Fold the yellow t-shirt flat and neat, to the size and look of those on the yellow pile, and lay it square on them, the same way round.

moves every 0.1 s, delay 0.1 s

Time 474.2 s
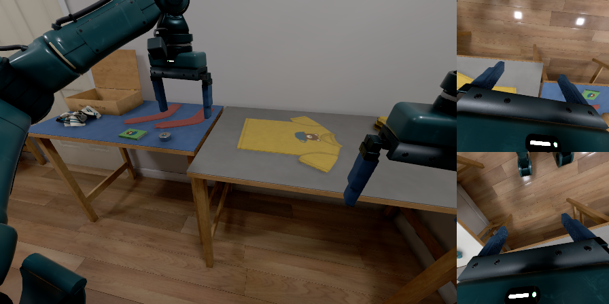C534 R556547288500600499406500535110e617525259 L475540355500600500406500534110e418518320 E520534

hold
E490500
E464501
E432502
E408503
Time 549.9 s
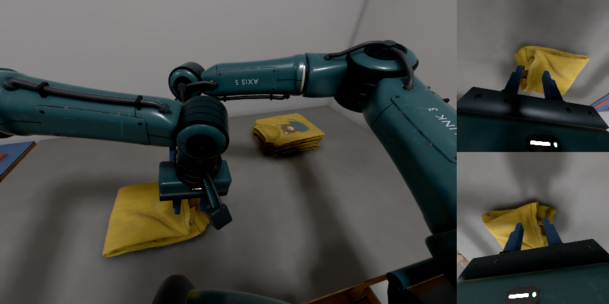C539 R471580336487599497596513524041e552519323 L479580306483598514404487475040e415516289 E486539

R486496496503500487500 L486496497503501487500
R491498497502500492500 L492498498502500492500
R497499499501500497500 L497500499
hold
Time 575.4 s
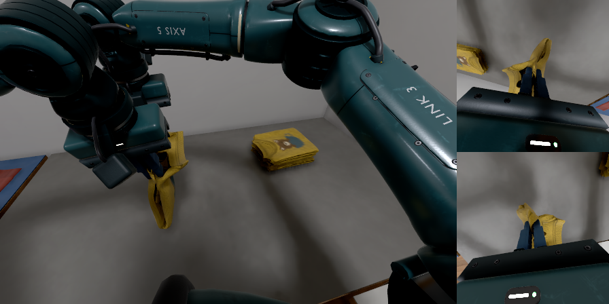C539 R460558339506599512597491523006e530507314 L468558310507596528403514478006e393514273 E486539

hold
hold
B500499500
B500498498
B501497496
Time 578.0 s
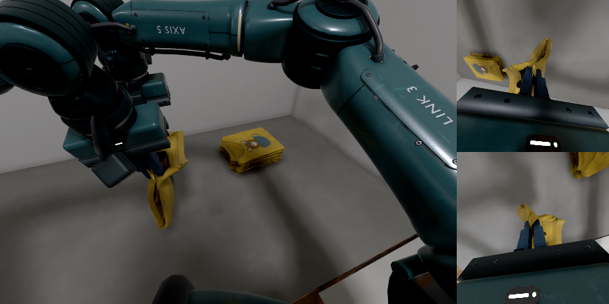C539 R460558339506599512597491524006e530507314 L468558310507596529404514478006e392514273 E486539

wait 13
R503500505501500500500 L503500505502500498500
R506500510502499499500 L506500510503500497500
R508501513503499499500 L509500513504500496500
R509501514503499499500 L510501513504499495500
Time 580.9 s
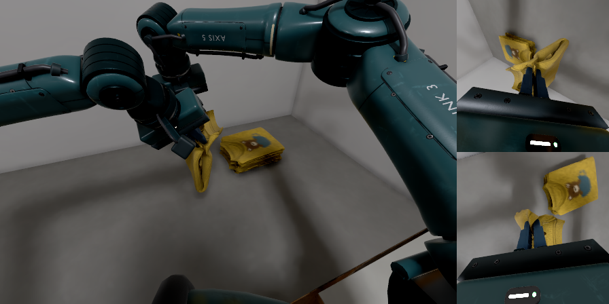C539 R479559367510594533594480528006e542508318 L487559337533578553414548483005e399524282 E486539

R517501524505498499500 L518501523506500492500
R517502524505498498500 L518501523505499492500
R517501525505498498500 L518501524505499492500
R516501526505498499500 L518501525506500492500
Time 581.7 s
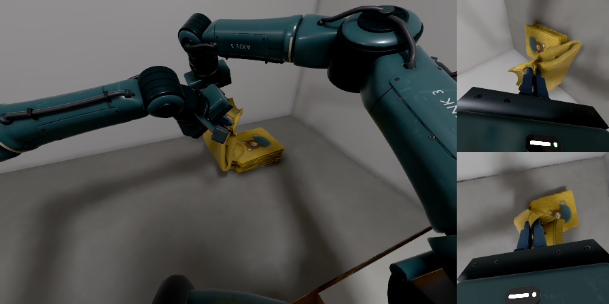C539 R493560387511589545591473531006e549511320 L502560357547562563426567489005e408533289 E486539

R517501527505498499500 L518501526505500492500
R517501527505498498500 L518500526504500492500
R517502525505498498500 L518500525504500493500
R518501523505498498500 L519501524504500493500
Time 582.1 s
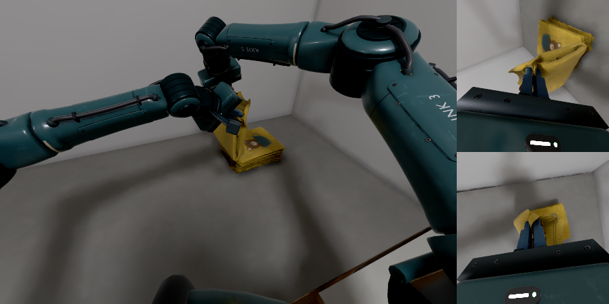C539 R501560400512585551590469531006e551514321 L510560370553552567435575494005e418538294 E486539

R519501521505498499500 L520501521504500493500
R520502519505499498500 L521500520504500494500
R521502516504500498500 L522501517504500494500e523508506
R521501514504500497500 L522500515505500494500e522506505
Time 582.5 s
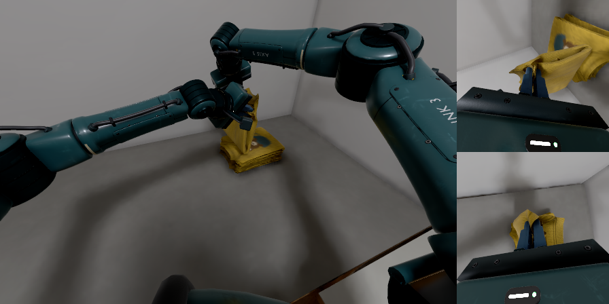C539 R510561408513581557588464531006e555515322 L519561378557543570441581498005e427543296 E486539

R521501512505501496500 L522501513504500495500e523508504
R520502511505501495500 L522501512504501495500e523510503
R520502511505502494500 L522501511504501495500e524509503
R520501510505502494500 L522501511504500496500e525507502
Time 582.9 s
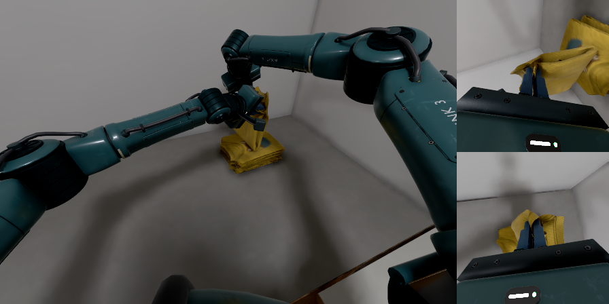C539 R519562413519576562586456527006e558516322 L528562384561535571447585503005e437547298 E486539

R520501510505502493500 L522500510503500496500
R519501509505502492500 L522501509503501496500
R518502508505503492500 L520501509503501496500
R517501508506502492500 L519501508503500496500
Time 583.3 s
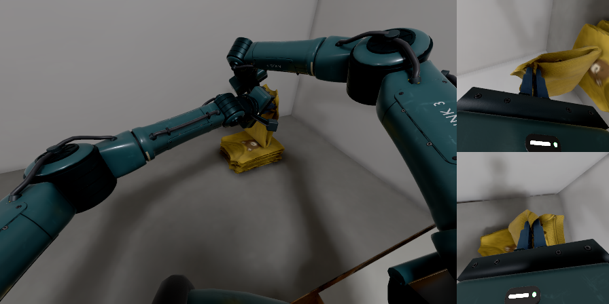C539 R527563416529569566581446521006e559517322 L537563388563529572451587507005e448548298 E486539

R516501507505502492500 L518500507503500497500
R515501506504502493500 L518501507502500497500
R513501506504502493500 L516501506502501498500
R512501505504502494500 L514501505502501498500
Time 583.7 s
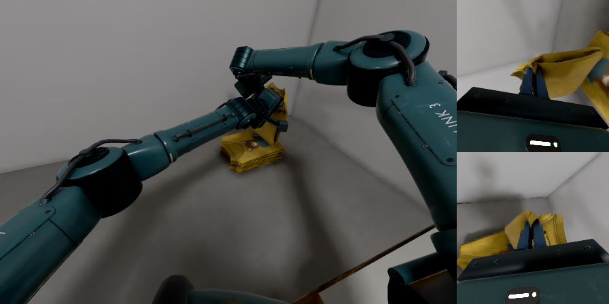C539 R533563419537562569576437516006e559517323 L544563391564525573455589510005e456549297 E486539

R507500503 L508500503
L503500501
hold
hold
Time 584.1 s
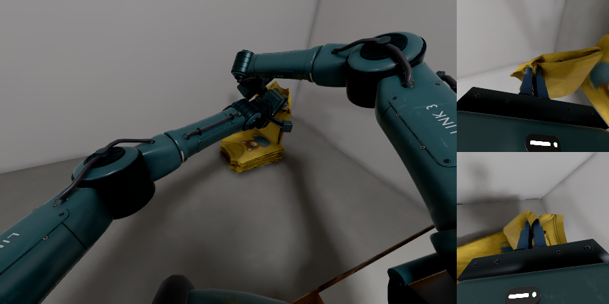C539 R535563420540559570574434513006e559518323 L547563392564523573456589511005e461548296 E486539

hold
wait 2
L500499499
hold
hold
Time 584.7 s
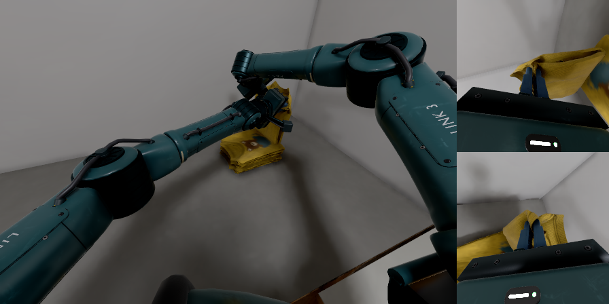C539 R535563420540559570574434513006e559518323 L547563392564523573456589511005e461548296 E486539

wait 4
R498501501 L498500501 B500500499
R494501502500499499500 L495500502500499499500 B500501496
R489500503500498499500 L491499504500498500500 B500502491
R484500504501497500500 L487499505500497500500 B499504487
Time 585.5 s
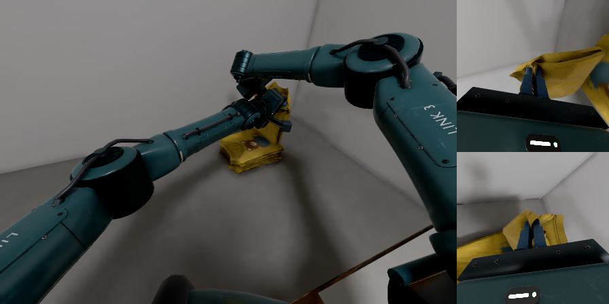C539 R534563420540559570573434514006e557519323 L545563392564523574456589511005e460548296 E486539

R481500505501497500500 L484499506500497500500 B499504483
R478500505500496500500 L482500506500496499500 B499505481
R476500506500496500500 L480500507501496499500 B499505480
R476501506501496500500 L480500507501496500500 B499505480
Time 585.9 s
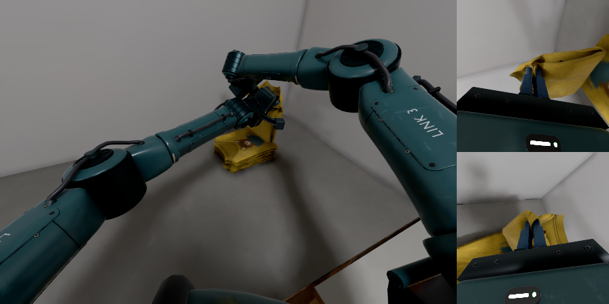C539 R525563422536559572573434517006e550521323 L538563395560523577455589508005e455551297 E486539

R477499505501496500500 L481499507500496500500 B499505481
R481500504500496500500 L484500505500497500500e490500502 B499505482
R484500503500497500500 L487500504500498500500 B499504486
R488500502501498500500 L491499503500498500500 B500502490
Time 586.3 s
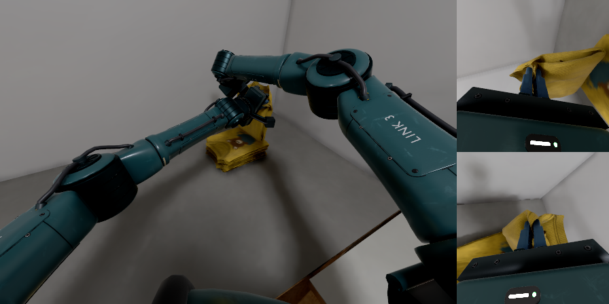C539 R516563424533559574572434521006e543524323 L531563398556523580455589506005e451551297 E486539

R494500501 L495500501 B500501495
hold
hold
L500499500
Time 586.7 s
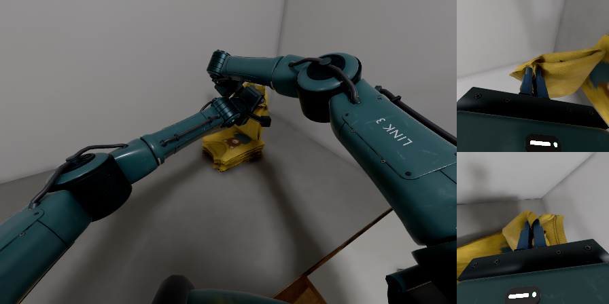C539 R514563425532558575572434522006e541524323 L529563398554523581454589505005e450552297 E486539

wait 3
R500500500 L500500500
hold
hold
R503500501501500500500 L503500501501500499500
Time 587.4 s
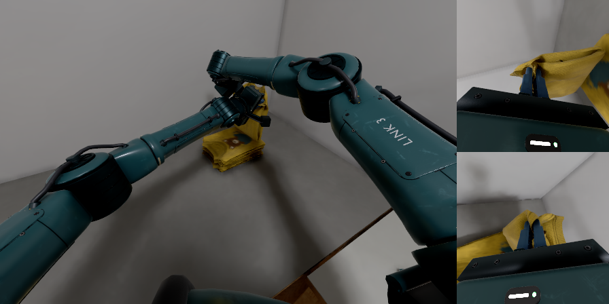C539 R514563425532558575572434522006e541524323 L529563398554523581454589505005e450552297 E486539

R506500502 L506500502502500499500
R509500504502499501500 L508500503503500499500
R510500504502499501500 L509500503503500498500
R510500505502499501500 L509501503503500498500
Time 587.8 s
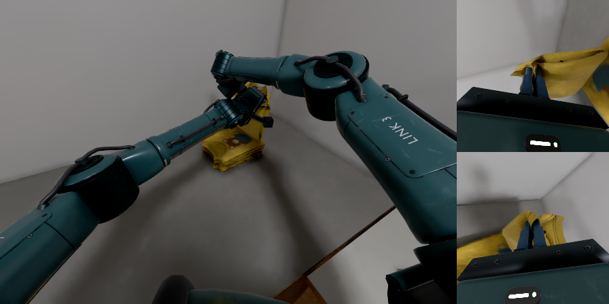C539 R517563426530557576572434521006e545524324 L532563399555520581456589508005e455553296 E486539

R509501505502499501500 L509502504503500498500
R509503505 L508503504
R508504504502500500500 L507504503502501498500
R506505504502500500500 L505504502e510494500
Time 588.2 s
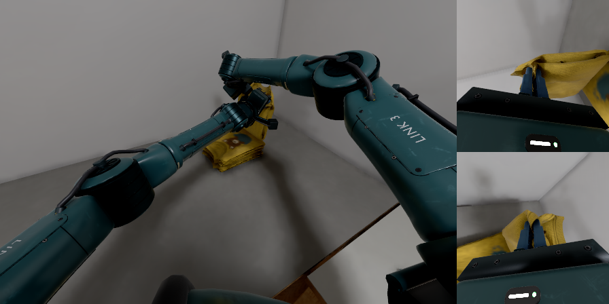C539 R521564427529556577573434520006e548524324 L535564401555517582458590510005e459553295 E486539

R504506503 L503506501e505490500
R500506501500500501500 L500505500499500500500e500491501
R496506498 L497506498498500501500e494496502
R493506496500499501500 L495505497498500502500e489497502
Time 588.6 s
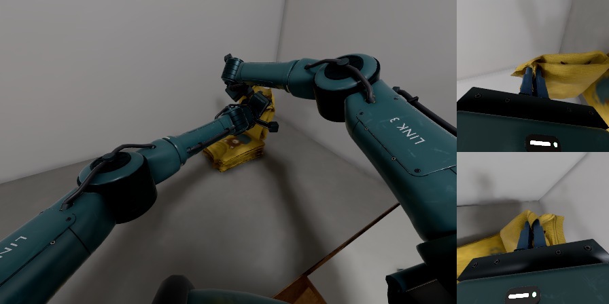C539 R521567428529556578573435520006e549525324 L535567401555517582458590510005e461550296 E486539

R492506495 L493506496498500502500
R492505495499500501500 L492505495498500502500
R490504494 L491504494497500502500
R489504493499500501500 L489503493497500502500
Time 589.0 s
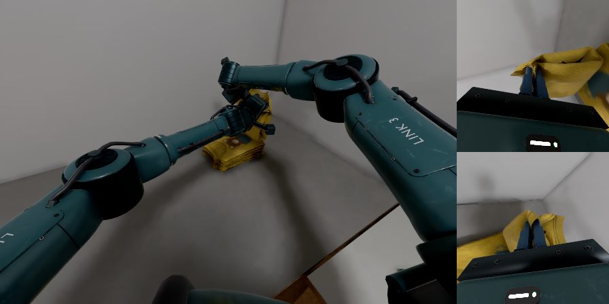C539 R518569426527557578574436521006e549525324 L533569399555521581455589507005e457549297 E486539

R488503493499499501500 L488503493497500503500
R487503493499499501500 L488504492497500503500
R486504492499500501500 L488505492497500503500
R486506491498500501500 L488506492496500503500
